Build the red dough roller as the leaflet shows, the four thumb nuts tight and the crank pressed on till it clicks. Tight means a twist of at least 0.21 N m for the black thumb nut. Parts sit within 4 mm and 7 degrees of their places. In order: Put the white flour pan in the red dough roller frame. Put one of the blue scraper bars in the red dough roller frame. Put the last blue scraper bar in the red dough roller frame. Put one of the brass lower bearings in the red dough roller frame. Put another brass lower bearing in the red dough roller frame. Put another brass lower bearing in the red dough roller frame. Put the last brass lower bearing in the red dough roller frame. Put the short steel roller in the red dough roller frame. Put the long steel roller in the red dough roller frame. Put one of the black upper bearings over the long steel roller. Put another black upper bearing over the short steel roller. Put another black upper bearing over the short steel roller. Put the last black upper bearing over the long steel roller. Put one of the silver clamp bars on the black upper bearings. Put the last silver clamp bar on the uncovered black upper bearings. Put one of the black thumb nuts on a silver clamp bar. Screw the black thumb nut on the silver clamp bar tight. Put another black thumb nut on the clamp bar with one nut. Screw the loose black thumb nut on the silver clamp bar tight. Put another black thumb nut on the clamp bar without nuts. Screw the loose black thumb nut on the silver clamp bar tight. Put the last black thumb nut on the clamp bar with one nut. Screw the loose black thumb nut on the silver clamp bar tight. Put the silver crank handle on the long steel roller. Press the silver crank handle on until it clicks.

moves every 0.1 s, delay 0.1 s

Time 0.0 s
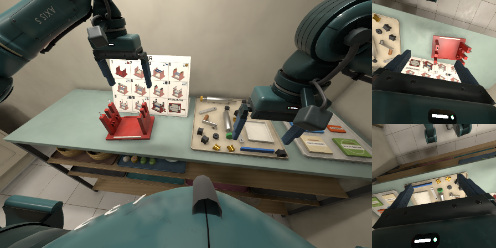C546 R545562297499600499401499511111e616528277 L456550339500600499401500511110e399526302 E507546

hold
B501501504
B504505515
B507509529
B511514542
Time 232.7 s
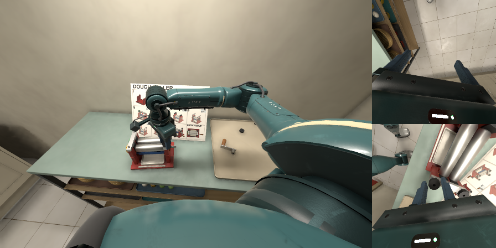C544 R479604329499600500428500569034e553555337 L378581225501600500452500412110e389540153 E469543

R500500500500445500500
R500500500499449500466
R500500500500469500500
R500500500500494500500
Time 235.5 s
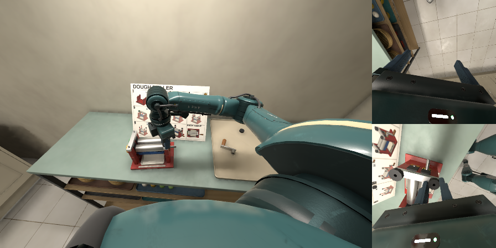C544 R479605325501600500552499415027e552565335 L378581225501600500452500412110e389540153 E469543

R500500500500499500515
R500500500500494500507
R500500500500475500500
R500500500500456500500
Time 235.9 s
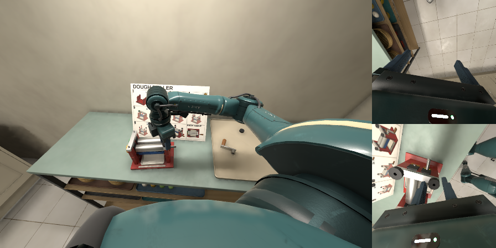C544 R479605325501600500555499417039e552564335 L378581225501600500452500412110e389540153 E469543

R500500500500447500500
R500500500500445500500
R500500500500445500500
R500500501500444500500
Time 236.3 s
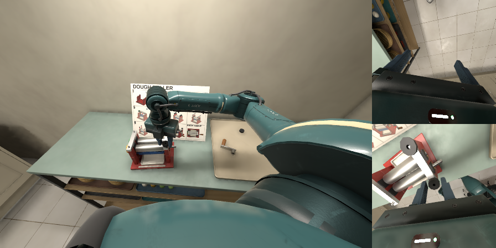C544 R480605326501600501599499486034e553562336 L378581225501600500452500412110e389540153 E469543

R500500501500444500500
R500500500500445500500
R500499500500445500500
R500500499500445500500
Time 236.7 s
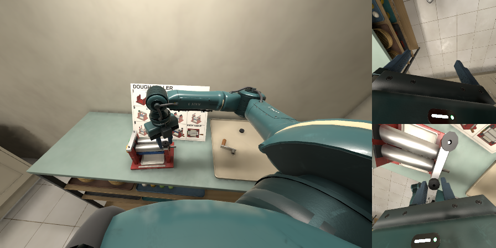C544 R481605327500600501583499556034e553559336 L378581225501600500452500412110e389540153 E469543

R500500499500445500500
R500500500499445500500
R500500500499445500500
R500500501500445500500
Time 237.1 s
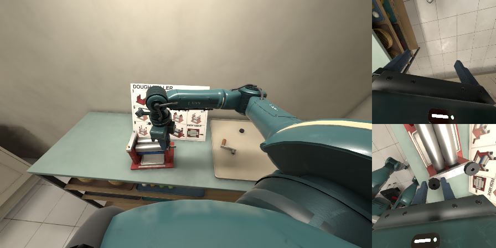C544 R480605329500600501514499599034e553557337 L378581225501600500452500412110e389540153 E469543

R500500500500445500500
R500500500500445500500
R500499500500445501500
R501499500499445500500
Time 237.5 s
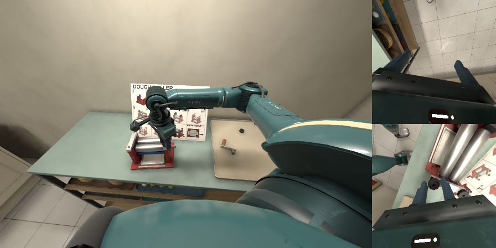C544 R479605329499600500428499569034e553555337 L378581225501600500452500412110e389540153 E469543

R501500500499445500500e499493501
R499501500500444500500
R500500500500445500500
R500500500500449500466
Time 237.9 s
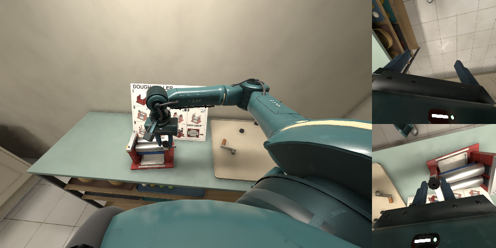C544 R477605329500600499400500493034e553552338 L378581225501600500452500412110e389540153 E469543

R500500500500469500500
R500501500500494500500
R500500500500523500500
R500500500500545500500
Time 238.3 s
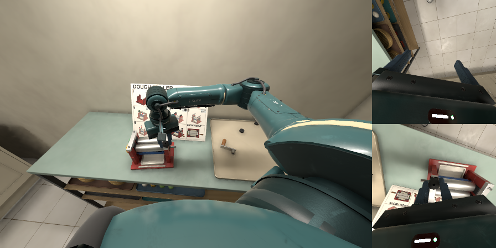C544 R477605328500600499407499463027e553552338 L378581225501600500452500412110e389540153 E469543

R500500500500554500500
R500500500500555500500
R500500500500555500500
R500500499500555500500
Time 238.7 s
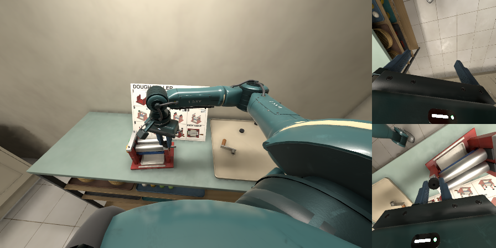C544 R478605329499600499409500541026e553554338 L378581225501600500452500412110e389540153 E469543

R500500499500555500500e500501500
R500501499500556500500
R500501499500556500500
R500501500500555500500
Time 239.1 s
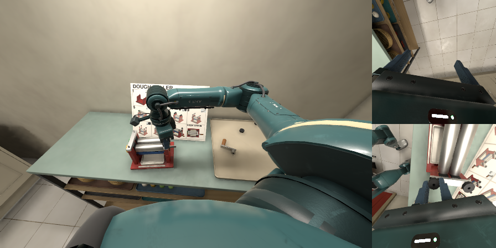C544 R480604329499600500460500591026e553554337 L378581225501600500452500412110e389540153 E469543

R500501500500555500500
R500501500500556499500
R500501500500555499500
R500501500500555499500
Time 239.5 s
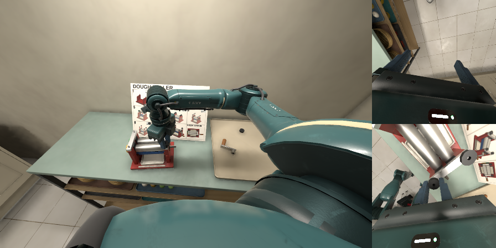C544 R481604328499600501541500591026e553557337 L378581225501600500452500412110e389540153 E469543

R500501500500555499500
R500501500500555499500
R500501500500556499500
R500501500500556499500
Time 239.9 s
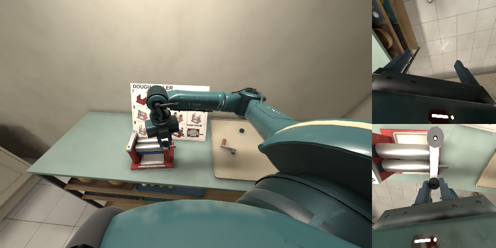C544 R481604326500600501598500521026e553560336 L378581225501600500452500412110e389540153 E469543

R500501501500555499500
R500501501500555499500
R500501501500556499500
R501501500500552499500
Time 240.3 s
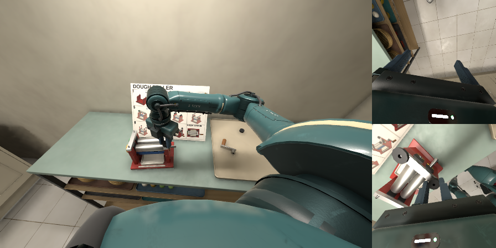C544 R480604326501600501587500450026e553563336 L378581225501600500452500412110e389540153 E469543

R501501500500532499500
R501501500500511499500
hold
hold
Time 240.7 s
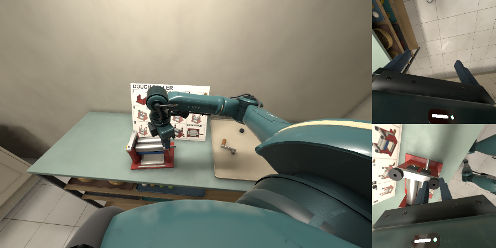C544 R479604325501600500552500415026e552565335 L378581225501600500452500412110e389540153 E469543

R500500500499499499514
R500500500499494499508
R500499500500475500500
R500499500500456500500
R500499500500447500500
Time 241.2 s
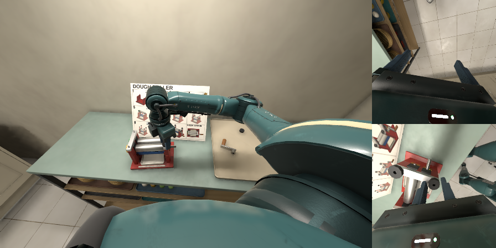C544 R479605325502600500559499420034e552564335 L378581225501600500452500412110e389540153 E469543

R500500501500445500500e502490503
R500500500500444500500
R500500500500445500500
R500500500499445500500
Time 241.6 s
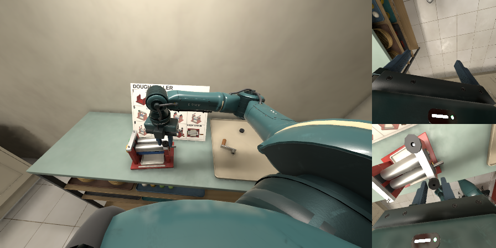C544 R480604326501600501600499497034e552560336 L378581225501600500452500412110e389540153 E469543

R500500500499445501500
R500500500500444501500
R500500500500444500500
R499500500500445500500
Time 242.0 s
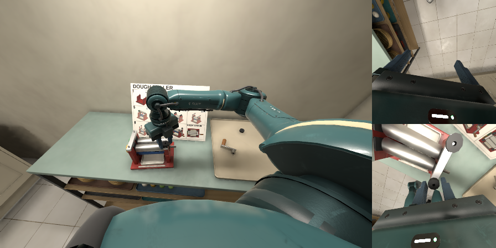C544 R481604327500600501569499572034e553558337 L378581225501600500452500412110e389540153 E469543

R500500500500445500500
R500500500500445500500
R500499500500445500500
R500500500499445500500
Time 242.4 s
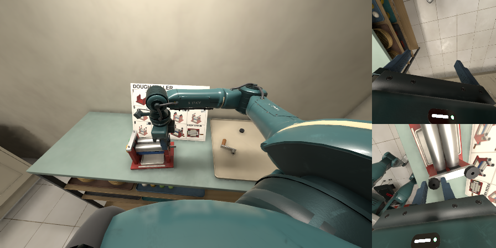C544 R480604329499600501493499600034e553556337 L378581225501600500452500412110e389540153 E469543

R500500500499445500500
R500500500500445500500
R500500500500445500500
R500500500500444500500
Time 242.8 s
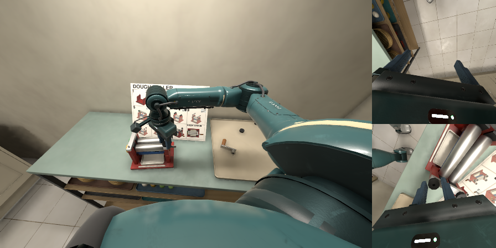C544 R479604329499600500421500562034e553554338 L378581225501600500452500412110e389540153 E469543

R500500500500445500500
R500500500499445500500e500493501
R500500500499449500466
R500500500500469500500
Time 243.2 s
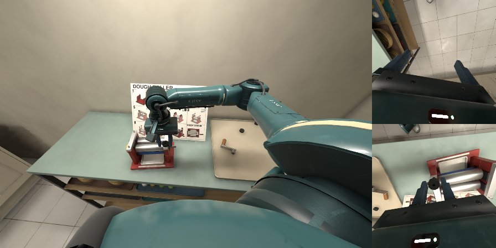C544 R477605328500600499401500483034e553552338 L378581225501600500452500412110e389540153 E469543

R500500500500494500500
R499500500500522500500
R499500500500545500500
R500501500500554500500
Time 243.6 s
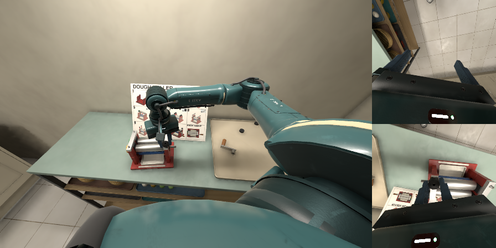C544 R477605328500600498407500463027e553552338 L378581225501600500452500412110e389540153 E469543

R500501500501556500500
R500501500501555500500
R500500500500555500500
R499500500500555500500
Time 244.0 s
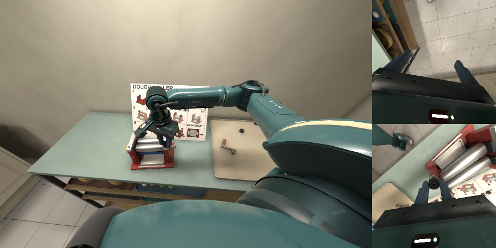C544 R478605329499600500414500550027e553554338 L378581225501600500452500412110e389540153 E469543

R499501500500555500500
R500501500500555500500
R500501500500556500500e501501500
R500501500500556500500
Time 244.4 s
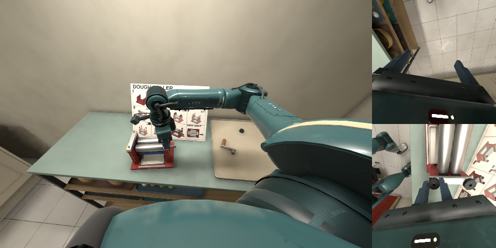C544 R480605329499600500479500598027e553556337 L378581225501600500452500412110e389540153 E469543

R500501500500555500500
R500501500500555500500
R500501500500556500500
R500501500500556499500
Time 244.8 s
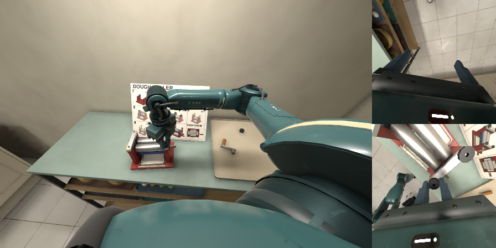C544 R481604328500600501559500581027e553557337 L378581225501600500452500412110e389540153 E469543

R500501500500555499500
R500501500501555500500
R500501501501555500500
R500501500500555499500
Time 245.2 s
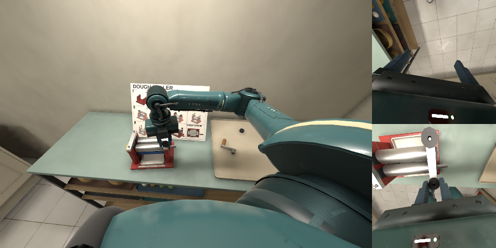C544 R481604326501600501599499510027e553560336 L378581225501600500452500412110e389540153 E469543

R500501500500556499500
R500501500500556500500
R500501500500551500500
R500501500500532500500
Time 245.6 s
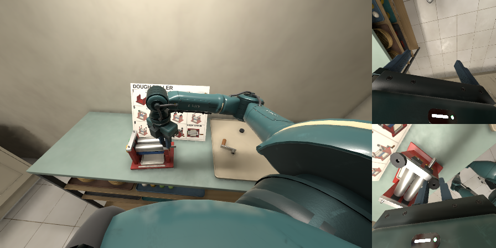C544 R479604325501600500581499441027e552563335 L378581225501600500452500412110e389540153 E469543

hold
R500501500500502500500
hold
hold
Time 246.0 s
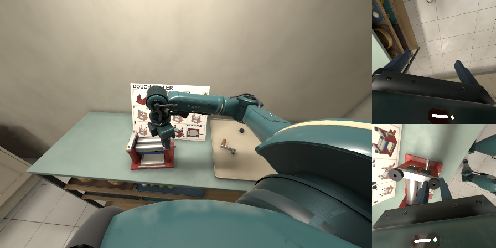C544 R479605325502600500552499414027e552564335 L378581225501600500452500412110e389540153 E469543

R500501500500498500515
R500500500500494500508
R500500500500475500500
R500500500500455500500
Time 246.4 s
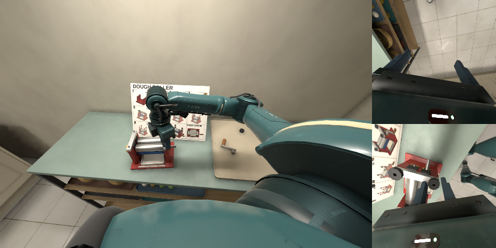C544 R479605325502600500559499419035e552564335 L378581225501600500452500412110e389540153 E469543

R500500500500446500500
R500500500500445500500
R500500500500445500500
R500500500500444500500
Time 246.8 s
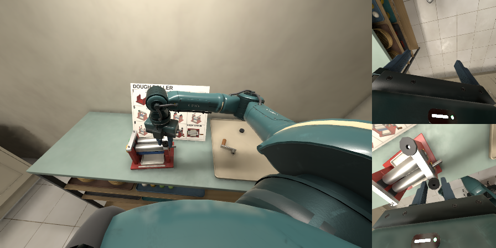C544 R480605326502600501597499475035e552562336 L378581225501600500452500412110e389540153 E469543

R500500500499445500500
R499499500499445500500
R499500500500445501500
R500500500500445501500
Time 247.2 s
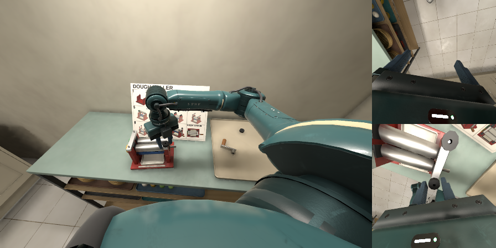C544 R481604327500600501577499564035e552559336 L378581225501600500452500412110e389540153 E469543

R501500500500445500500
R500500500500445500500
R500500500500444500500
R500500501500445500500e501491502
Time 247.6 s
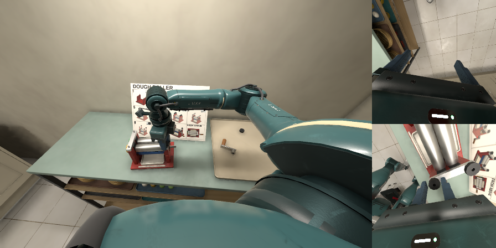C544 R480605328499600501514499599035e553557337 L378581225501600500452500412110e389540153 E469543

R500500500500445500500
R500500500499445500500
R500500500499445500500
R500500500500445500500
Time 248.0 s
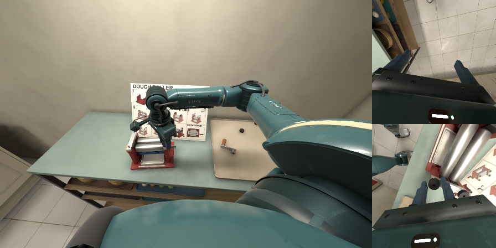C544 R479605329499600500435500576035e553554338 L378581225501600500452500412110e389540153 E469543

R500500500500445500500
R500500500500445500500
R500500500500445500500
R501500500500449500466
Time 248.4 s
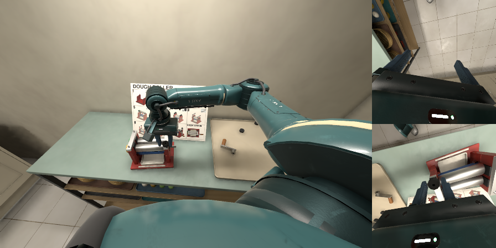C544 R477605329500600499400500493035e553552338 L378581225501600500452500412110e389540153 E469543

R501500500499469500500
R500500500499494500500
R500500500500522500500
R500500500500545500500
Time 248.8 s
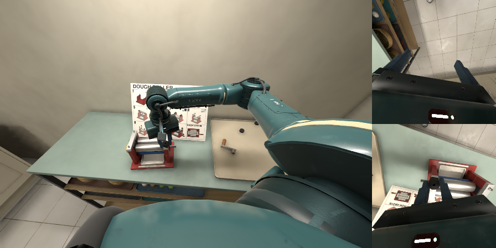C544 R477605328500600498407499463027e553551338 L378581225501600500452500412110e389540153 E469543

R500500500500554500500
R500500500500555500500
R500500500500555500500
R500500500500555500500
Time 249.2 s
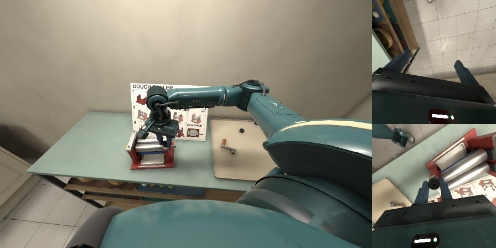C544 R478605329499600499405499531027e553553338 L378581225501600500452500412110e389540153 E469543

R500500500500556499500e499500500
R500500500500555499500
R500500500500555499500
R500500500500556500500
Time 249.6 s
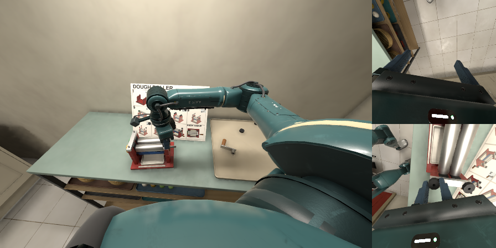C544 R480605329499600500469500595027e553554338 L378581225501600500452500412110e389540153 E469543

R500500500500555500500
R500500500500555500500
R500500500500556499500
R500500500500555499500
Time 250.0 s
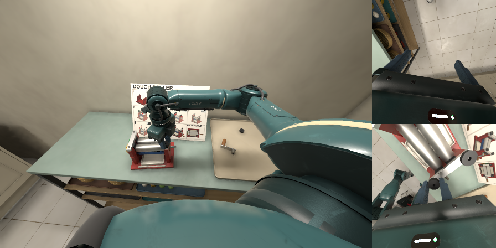C544 R481605328499600501550500587027e553557337 L378581225501600500452500412110e389540153 E469543

R500500500500555500500
R500500500501555500500
R500500500501556499500
R500500499500556499500
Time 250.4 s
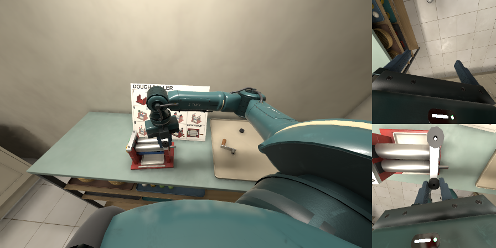C544 R481605327500600501595499531027e553560336 L378581225501600500452500412110e389540153 E469543

R500500500500555500500
R500500500500555500500
R500500500500556499500
R500500500500551499500
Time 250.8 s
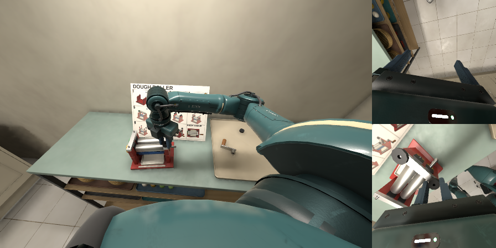C544 R479605325501600500581499441027e553563335 L378581225501600500452500412110e389540153 E469543

R500500500500532500500
hold
hold
R500500500500500500500
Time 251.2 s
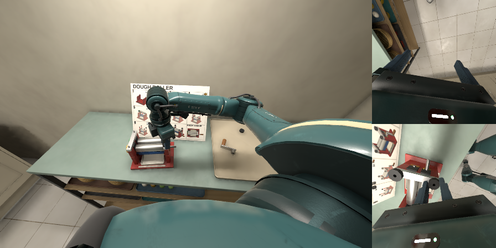C544 R479605325501600500552499415027e552565335 L378581225501600500452500412110e389540153 E469543

R500500500500500500514
R500500500500499500507
R500500500500494500500
R500499500500475500500
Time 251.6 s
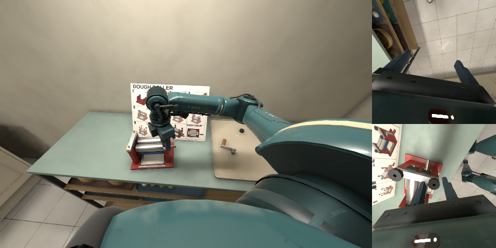C544 R479605325501600500554499416036e552565335 L378581225501600500452500412110e389540153 E469543

R500499500500456500500
R500500500500447500500
R500500500500445500500
R500500500500445500500
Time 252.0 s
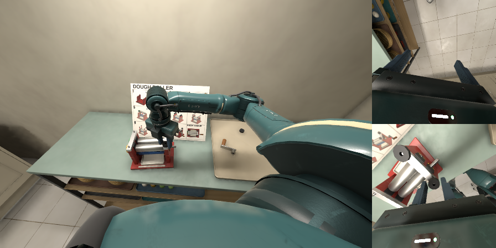C544 R480605326501600501594499466034e552563335 L378581225501600500452500412110e389540153 E469543

R500500500500445500500
R500500500500444500500
R500500500500444500500
R500500500500445500500
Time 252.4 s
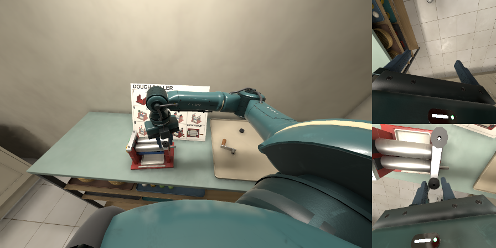C544 R481605327500600501588499547034e553560336 L378581225501600500452500412110e389540153 E469543

R500500500500445500500
R500500500499445500500e501491502
R500500500499445500500
R500500501500445500500
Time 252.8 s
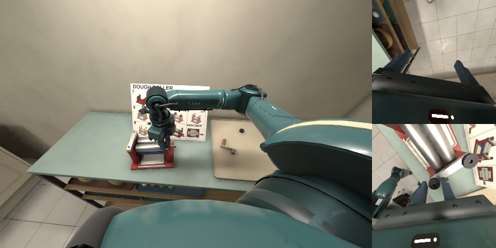C544 R481605328500600501524499597034e553557337 L378581225501600500452500412110e389540153 E469543

R500500500500445500500
R500500500500445500500
R500500500500445500500
R500500500499445500500
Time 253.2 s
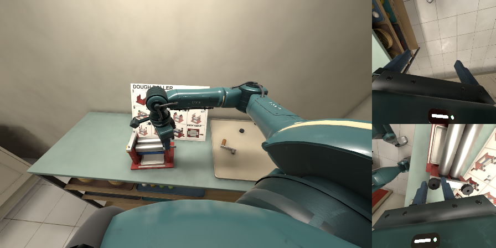C544 R479605329499600500444499583034e553555337 L378581225501600500452500412110e389540153 E469543

R500500500499444500500
R500500500500445500500
R500500499500445500500
R500500499500444500500
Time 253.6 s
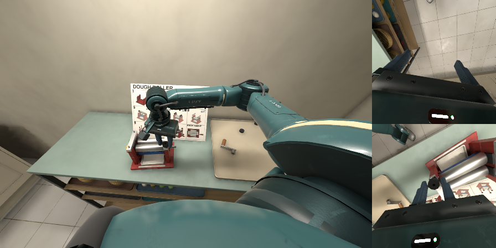C544 R478605329500600499403500525034e553553338 L378581225501600500452500412110e389540153 E469543

R500500500500444500500
R500500500499445500500
R500500500499449500466
R500500501500469500500
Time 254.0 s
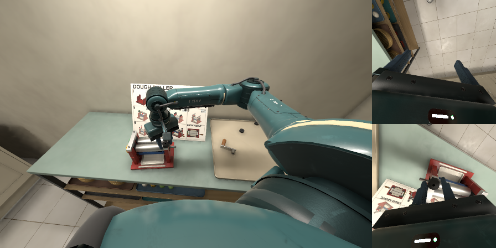C544 R477605327500600499417500444034e553552338 L378581225501600500452500412110e389540153 E469543

R500500500500495500500
R500500500500523500500
R500500500500544500500
R500500500500554500500
